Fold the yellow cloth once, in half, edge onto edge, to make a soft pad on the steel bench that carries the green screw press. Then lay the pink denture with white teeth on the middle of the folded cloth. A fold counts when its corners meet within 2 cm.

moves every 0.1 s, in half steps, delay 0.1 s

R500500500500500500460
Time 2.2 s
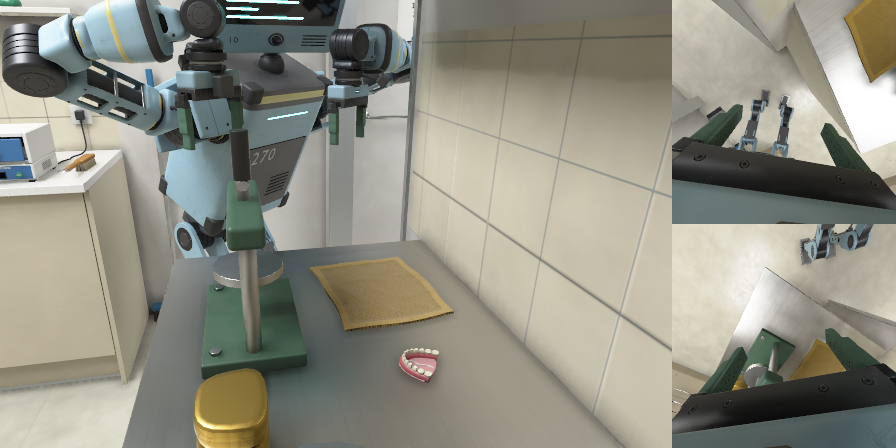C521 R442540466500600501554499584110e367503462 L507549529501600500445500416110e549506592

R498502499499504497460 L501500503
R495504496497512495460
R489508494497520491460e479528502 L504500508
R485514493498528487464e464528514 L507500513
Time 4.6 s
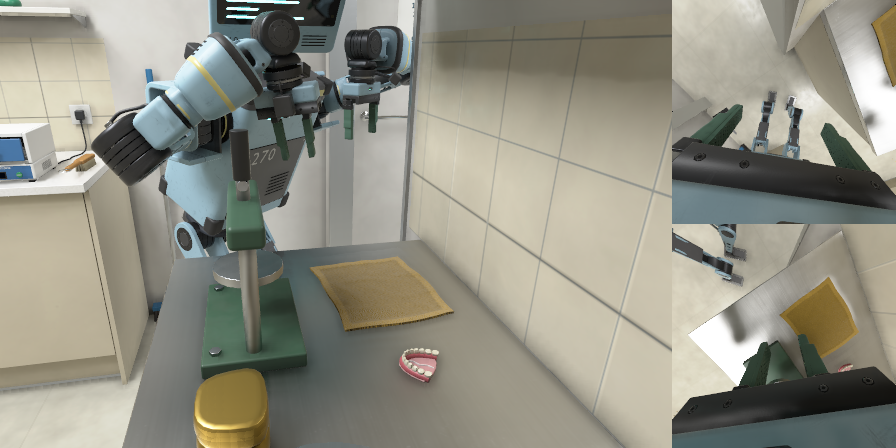C521 R482545463516598511598485488040e414537440 L516549545501600500445500416110e557508609

R552472476500528525500e551416516 Le500500500
R550478474500526525500e552420521 Le500502500
R551488470500524525500e560426528
R553494466498524525500e565432533
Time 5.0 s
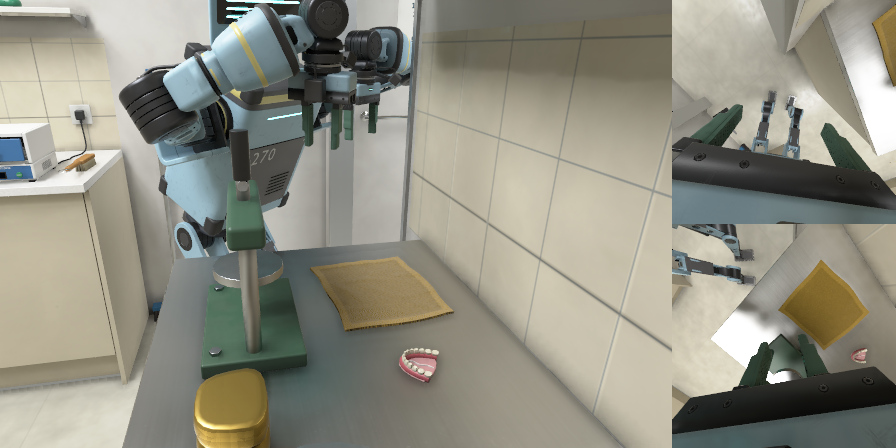C521 R494538457497599510594506466040e426520443 L516549545501600500445500416110e557508609

R554504463498524527500e569440541
R555516459496526526500e578454546
R554526456493528523500e582470547
R551540453492528518500e582486547
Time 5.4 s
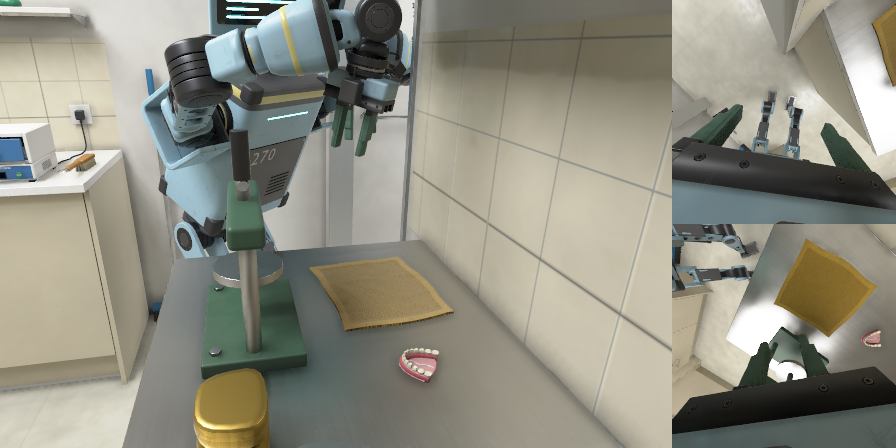C521 R505539450481598511584522451040e441507451 L516549545501600500445500416110e557508609

R550552449489530515500e582508547 L500500500
R546564447486532510500e576534537
R540574448484532505500e565546527
R533584448483532501500
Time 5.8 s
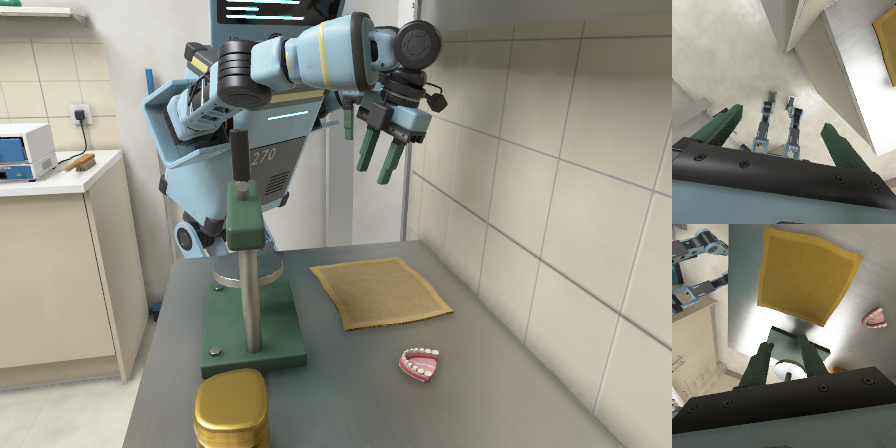C521 R516550438472596508565525429040e459508461 L516549545501600500445500416110e557508609

R531588449482530496500
R528592452482530492500
R525598453482530490500
R521602454483530488500
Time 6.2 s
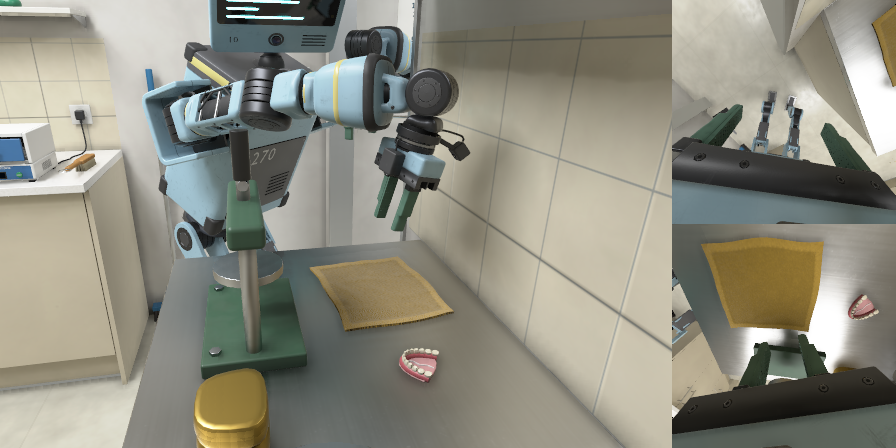C521 R522568427476597502547513413040e468519464 L516549545501600500445500416110e557508609

R517602459485526489500
R512600468488520490500
R509594480492514493500
R506576489
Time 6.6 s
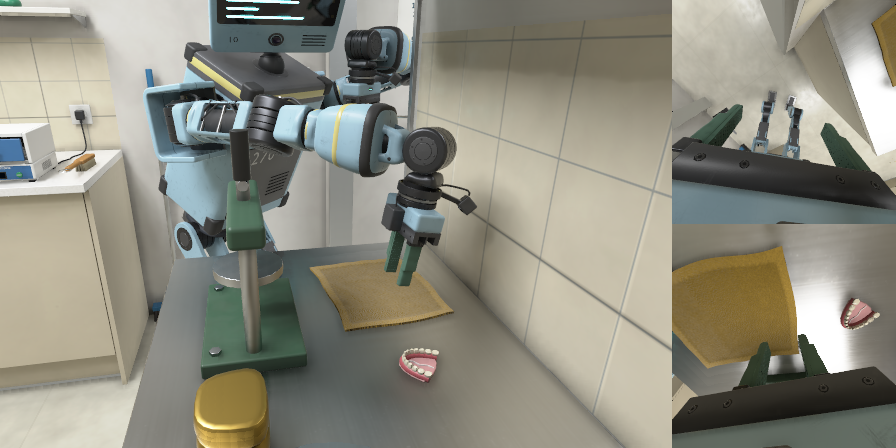C521 R526590420483598496531502405040e470531464 L516549545501600500445500416110e557508609

R504552495499502497500
R503526499
hold
R500500500
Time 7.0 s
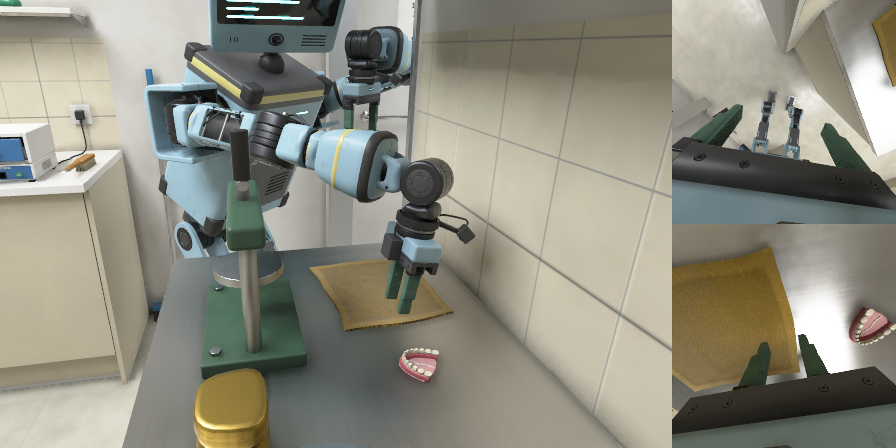C521 R526599419484599496529500404040e471538464 L516549545501600500445500416110e557508609

hold
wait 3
R500498500e501488503
Re503486505
R502498501
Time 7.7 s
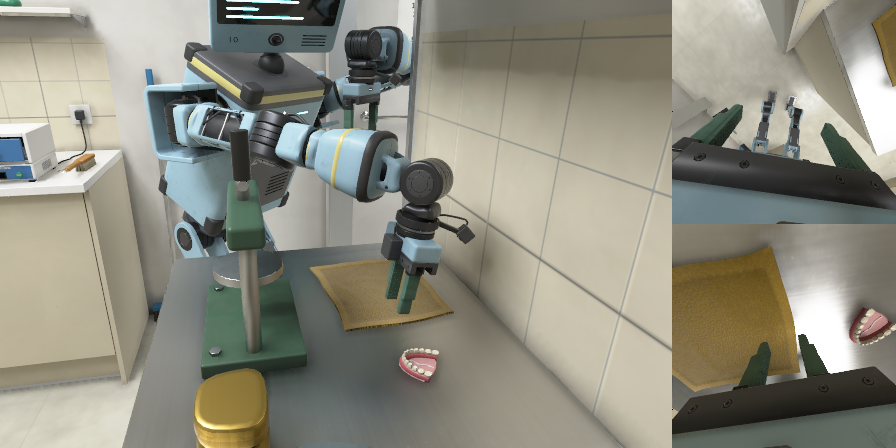C521 R526599419484599496529500404040e471537464 L516549545501600500445500416110e557508609

hold
Re503492505
hold
hold
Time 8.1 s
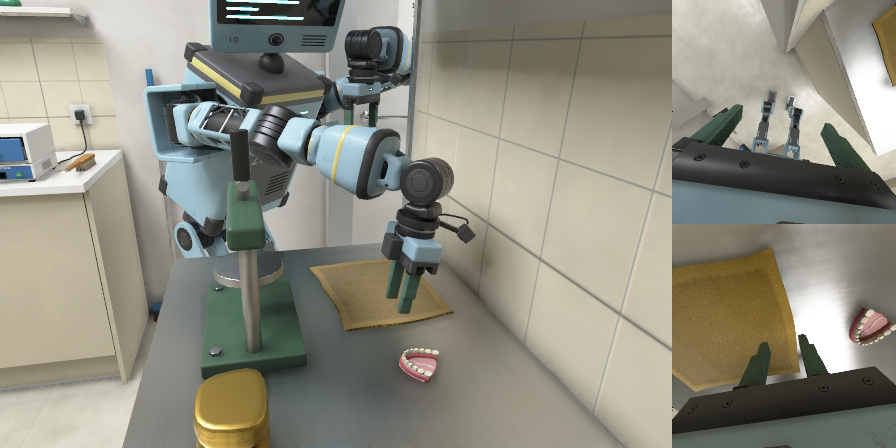C521 R526599419484599496529501404040e472536465 L516549545501600500445500416110e557508609

hold
hold
hold
R503510499
R504526499498500499500
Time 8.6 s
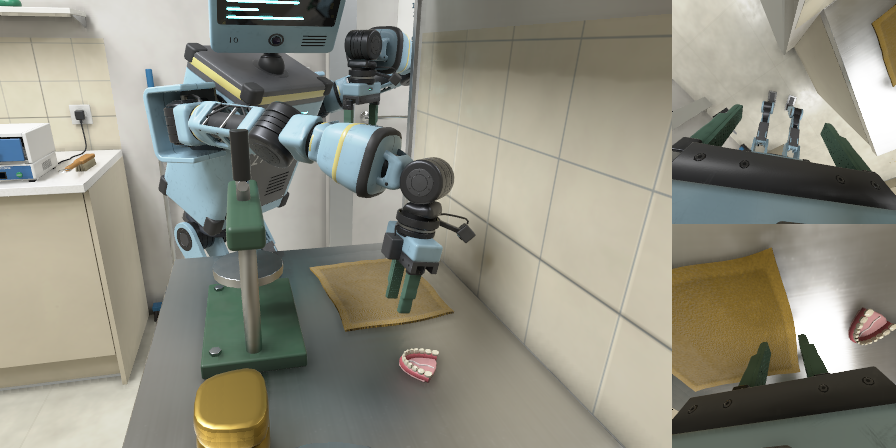C521 R526599419484599496529500404040e472535465 L516549545501600500445500416110e557508609

R506534502
R504528501
R503518503
R502510501
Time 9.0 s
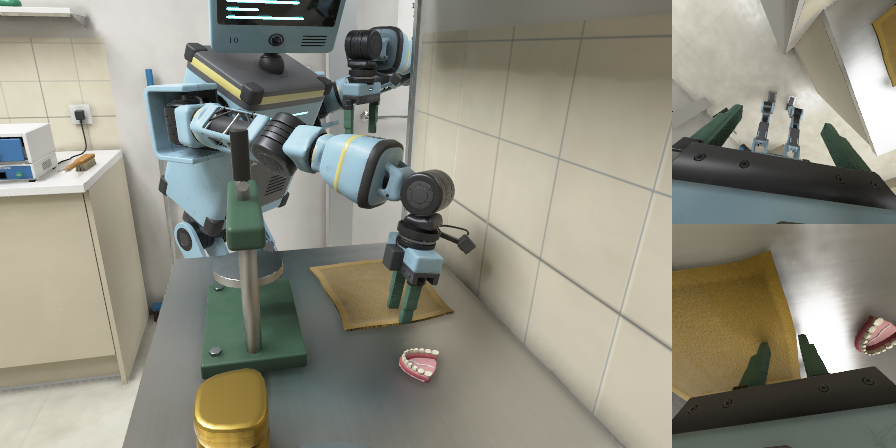C521 R527605419484599495528500404040e474541467 L516549545501600500445500416110e557509609

R502510501
R500508500
hold
hold
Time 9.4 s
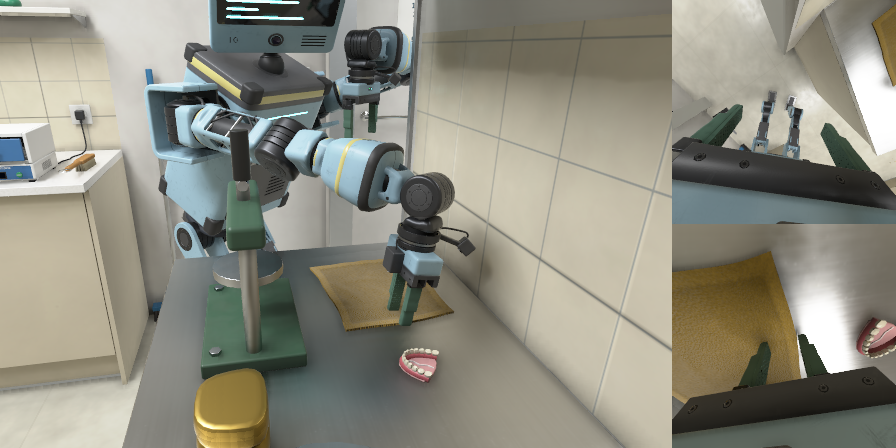C521 R527605419485599495528499404040e475543469 L516549546501600500445500416110e557508609

hold
R500508500500500500490
R500508500500500500490
R500506500500500500490
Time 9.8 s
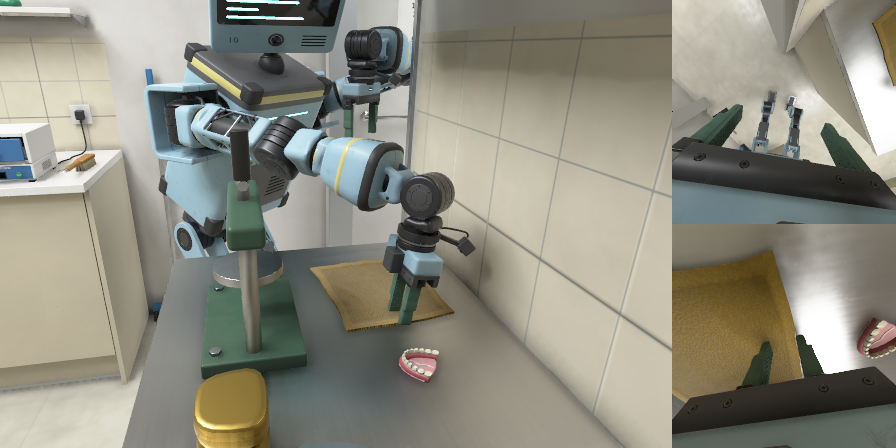C521 R527605419485599495529500404030e475542468 L516549546501600500445500416110e557509609

R501508498500500500490
R501508498500500500490
R500506500499500502490
R500508500499500502492
